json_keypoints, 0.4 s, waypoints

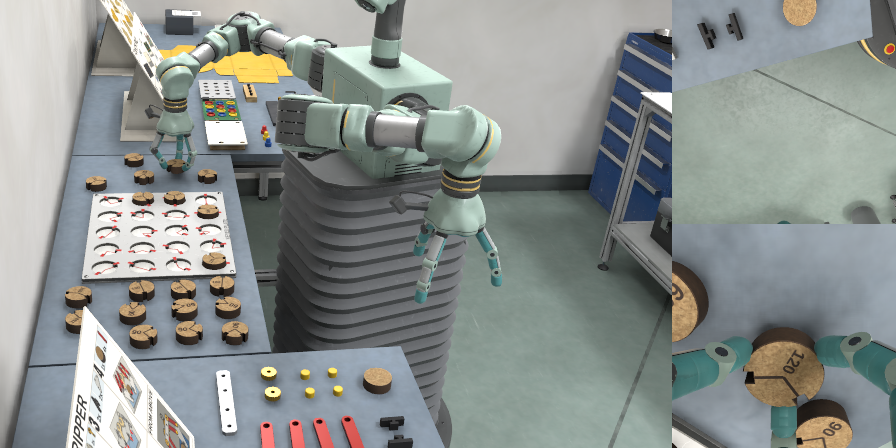R 362 -437 38, 0 0 -100, -100 -4 0, 45, tips 0 -31 146, 26 15 146, -27 15 146. L 209 569 261, 0 0 -100, 0 -100 0, 142, tips 0 82 147, 71 -41 147, -71 -41 147. Base. Camera 903 1466 932, -42 -78 -47, -90 44 8
{"right": {"points": [362.4, -437.6, 158.2, 394.9, -436.3, 38.2, 330.0, -438.6, 38.2], "thumb": [0.0, -30.6, 145.7], "index": [26.4, 14.7, 145.7], "middle": [-26.5, 15.1, 145.9]}, "left": {"points": [208.9, 568.7, 381.0, 208.5, 487.7, 261.0, 208.7, 649.8, 261.0], "thumb": [0.0, 82.0, 146.6], "index": [71.1, -41.1, 146.5], "middle": [-71.1, -41.1, 146.5]}, "base": [0.0, 0.0, 0.000]}

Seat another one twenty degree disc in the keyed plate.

{"right": {"points": [407.5, -290.1, 187.7, 430.6, -299.9, 67.7, 384.4, -280.9, 67.7], "thumb": [0.0, -19.1, 141.8], "index": [11.6, 6.6, 139.8], "middle": [-11.7, 6.9, 140.0]}, "left": {"points": [209.1, 569.3, 380.7, 208.8, 488.1, 260.7, 209.0, 650.2, 260.6]}}
